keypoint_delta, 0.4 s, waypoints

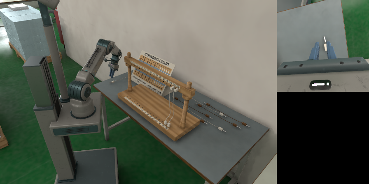R -251 896 1629, -26 95 -18, -54 1 84, 20. Base. Camera 977, 0 55 83, 100 0 0

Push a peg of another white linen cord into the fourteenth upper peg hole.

R524512536505499493497498487 B500500500
